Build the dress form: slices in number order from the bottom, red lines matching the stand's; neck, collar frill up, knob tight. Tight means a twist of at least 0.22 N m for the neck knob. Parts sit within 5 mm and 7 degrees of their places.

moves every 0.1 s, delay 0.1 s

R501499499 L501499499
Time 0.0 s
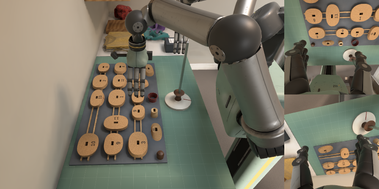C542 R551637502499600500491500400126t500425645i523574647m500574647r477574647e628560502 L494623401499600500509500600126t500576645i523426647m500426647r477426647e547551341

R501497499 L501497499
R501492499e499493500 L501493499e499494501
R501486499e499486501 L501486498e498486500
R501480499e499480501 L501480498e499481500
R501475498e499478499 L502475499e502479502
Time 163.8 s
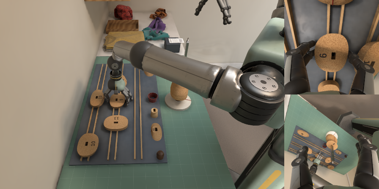C542 R577585469501600500564500423126t500424645i523574647m500574647r477603629e652517478 L464691442496599489400496499075t500549645i523449648m500456647r477422645e501589390

Lt500497500i500498500m500505500
Lt500499500i500499500m500502500
L501499499t500501500m500499500
hold
Lt500501500i500499500m500499500
Lt500501500i500498500m500499500
Lt500503500i500497500m500497500
Li500498500
Lt500503500m500497500r500496498
Lt500504500i500499499m500494500r500487493
Lm500492500r500483490
Lt500503500r500484490
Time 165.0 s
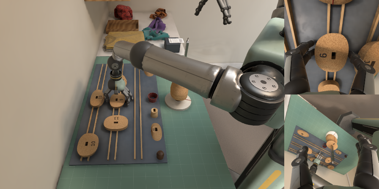C542 R577585469501600500564500423126t500424645i523574647m500574647r477603629e652517478 L464691442496599489400496499084t500553645i523446648m500451647r477417643e501589390

Lr500486490
L501499498503500500500t500502500r500492493
L501498497506500500500
L500497496509500500500
L500497497512500499500r500493494
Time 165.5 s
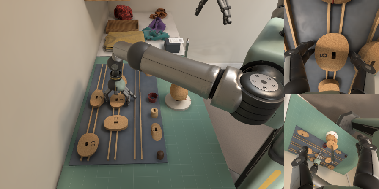C542 R577585469501600500564500423126t500424645i523574647m500574647r477603629e652517478 L464691442496600492400496499094t500556645i523445647m500445647r477402633e498588386

L500497496515500499500
L500496496517500499500r500496496
L500496497517500499500
L501496497517500499500
L501497497518500499500
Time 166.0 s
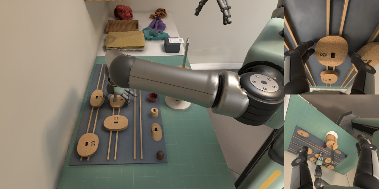C542 R576585469501600500564500423126t500424645i523574647m500574647r477603629e652517478 L464690441498598521400498498094t500557645i523445647m500445647r477398630e487587362

L501498496518500499500
L500498496516500500500
L500498497513500500500
L501498498510500499500
L501499498508500499500
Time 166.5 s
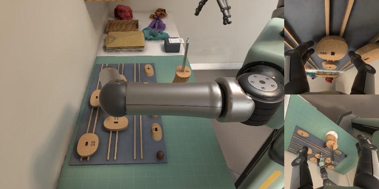C542 R576585469501600500564500423126t500424645i523574647m500574647r477603629e652517478 L463689440499588548400500498094t500557645i523445647m500445647r477398629e483592340

hold
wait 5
L501499500
hold
hold
hold
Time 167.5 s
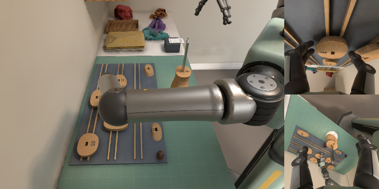C542 R576585469501600500564500423126t500424645i523574647m500574647r477603629e652517478 L463689440500584554400501498094t500557645i523445647m500445647r477398629e483594335

L501500500t500497500i500502500m500503500
L501501499t500493500i500505500m500506500
L501501499t500490500i500509500m500509500
L501501499t500490500i500510500m500511500e500498503
Lt500492500i500509500m500504500
Lt500502500i500499500m500502500
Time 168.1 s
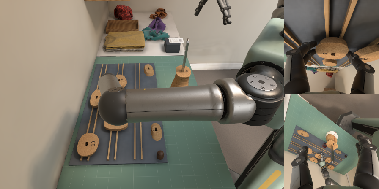C542 R576585469501600500564500423126t500424645i523574647m500574647r477603629e652517478 L463689440500584554400501498080t500549645i523454647m500451647r477398629e483594336

Lt500496501i500502500m500507500r500503503
Lt500489500i500507500m500512500r500505505
L501499500t500486500m500513500r500506505
Lt500482498i500512498m500517498r500506505
Lt500482498m500518498r500506505
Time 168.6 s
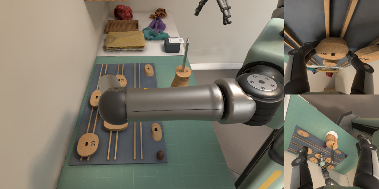C542 R576585469501600500564500423126t500424645i523574647m500574647r477603629e652517478 L464689440500584554400501498078t500548645i523459647m500452647r477403634e483594336

L501498500m500519498r500507505
L501492500i500509499m500518499r500507505
L501483499
L503469499r500505503
L508457500
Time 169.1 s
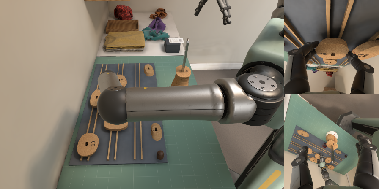C542 R576585469501600500564500423126t500424645i523574647m500574647r477603629e652517478 L464685440500584554400501498077t500548645i523460646m500453646r477411640e483592335

L514451500
L519450500500501500500r500503501e502475493
L524450502e503473495
L527452502500501500500r500503502e503477496
L528454501499501500500r500505502e503480498
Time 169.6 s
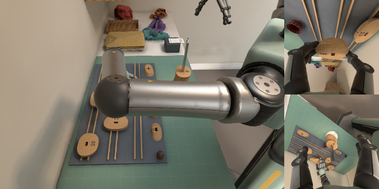C542 R576585469501600500564500423126t500424645i523574647m500574647r477603629e652518478 L473658441500584555400501499077t500548645i523460646m500453646r477417643e484579329

L528454502499501500500e503479500
L528454502500502500500r500502501e504479500
L528453502r500502501e505478501
L528453501499501500500e506476503
L529453501499501500500e507475505
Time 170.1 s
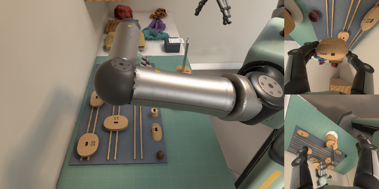C542 R576585469501600500564500423126t500424645i523574647m500574647r477603629e652517479 L486635442501584555400500500077t500548645i523460646m500453646r477420645e486568327

L529453502e507476505
L528454502500501500500e508477506
L530456502e509476507
L533458502499501499500
L538463502499502499500
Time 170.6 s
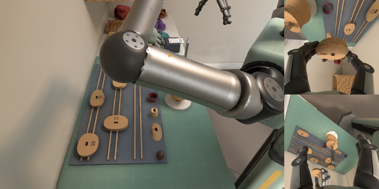C542 R576585469501600500564500423126t500424645i523574647m500574647r477603629e652517478 L504608443501584555400501502077t500548645i523460646m500453646r477422645e491554330

L542468502
L545474503500501500500
L547480503
L549487503500501500500e512481517
L549493503
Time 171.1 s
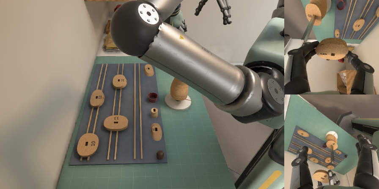C542 R576585469501600500564500423126t500424645i523574647m500574647r477603629e652517478 L528593444503584554400501504077t500548645i523460646m500453646r477422645e496543337

L547498503500501500500
L543502503
L534502502500501500500
L522501500
L511500499
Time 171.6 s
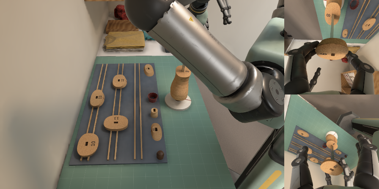C542 R577585469501600500564500423126t500424645i523574647m500574647r477603629e652517478 L550593446503584554400500505077t500548645i523460646m500453646r477422645e503535347

hold
hold
hold
hold
hold
L500501498
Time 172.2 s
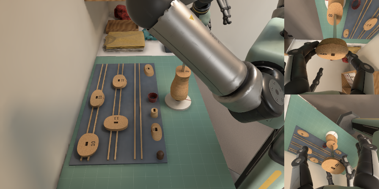C542 R576585469501600500564500423126t500424645i523574647m500574647r477603629e652517479 L551593446504584554400501505077t500548645i523460646m500453646r477422645e503534349

L499502498501500499500
L498502498
L498501497501500499500
L500500498501500500500
L501500498
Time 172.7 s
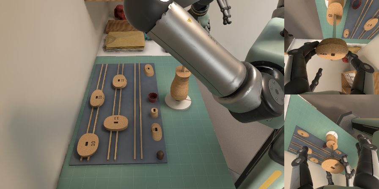C542 R576585469501600500564500423126t500424645i523574647m500574647r477603629e652517479 L550594446505583555400502505077t500548645i523460646m500453646r477422645e502536348

hold
hold
L500502499
L500505499
L501508499
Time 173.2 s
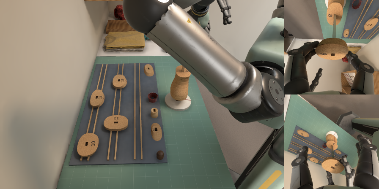C542 R577585469501600500564500423126t500424645i523574647m500574647r477603629e652517479 L550595446504583555400502505077t500548645i523460646m500453646r477422645e502536347

L501510499e498503501
L501509499e498502500
L501506498
L501502498500501500500
hold
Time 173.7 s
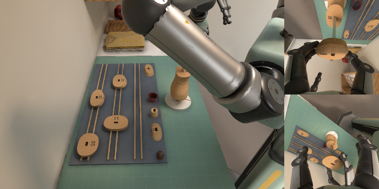C542 R576585469501600500564500423126t500424645i523574647m500574647r477603629e652517478 L551600446504583555400502505077t500548645i523460646m500453646r477422645e501538348

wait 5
L500500498
hold
hold
L501499499
hold
L501503499
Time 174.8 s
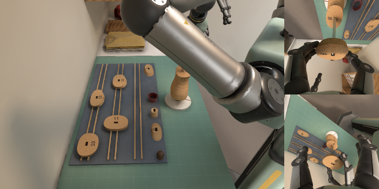C542 R576585469501600500564500423126t500424645i523574647m500574647r477603629e652517478 L550600446505583555400502506077t500548645i523460646m500453646r477422645e501538348

L501507499
L501511499
L500515499
L500524498
L501533499
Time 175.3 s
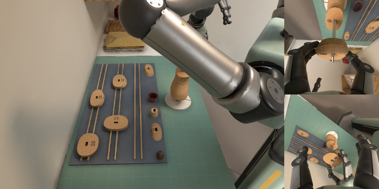C542 R576585469501600500564500423126t500424645i523574647m500574647r477603629e652517478 L550606446505583555400502506077t500548645i523460646m500453646r477422645e499540350

L501541499e491518513
L500545499e490521513
L500546499e489525514
L501543499e491526515
L501535498e493522512
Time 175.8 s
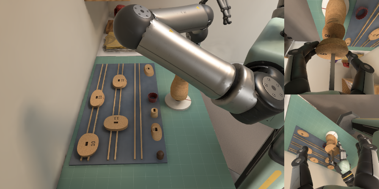C542 R577585469501600500564500423126t500424645i523574647m500574647r477603629e652517479 L550630446505583555400502506077t500547645i523460646m500453646r477422645e495551357

L501526499e494517508
L501516499
L501510499
L501504499
hold
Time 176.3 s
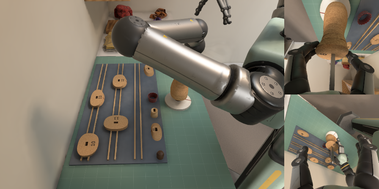C542 R576585469501600500564500423126t500424645i523574647m500574647r477603629e652517478 L550640446505583556400501506077t500547645i523460646m500453646r477422645e492558361

L500503499
hold
Lt500487499i500507500m500514500
Lt500496500i500502500m500505500
L501502499t500501500i500499500m500499500
L501500499
